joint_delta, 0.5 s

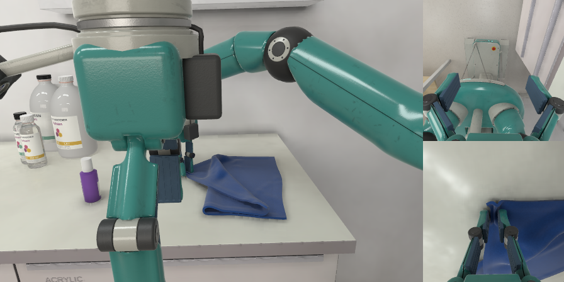R joints 40 42 53 -17 73 9, 466 -607 918, -2 -2 -100, -72 -70 3, 13. L joints -43 37 74 -15 83 46, 434 -68 1098, 0 0 -100, 0 -100 0, 96. Torso joints 530. Camera 393 113 1232, 0 -95 -32, -100 1 -3

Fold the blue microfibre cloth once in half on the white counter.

R507500504501493494492 L500502498500501500500
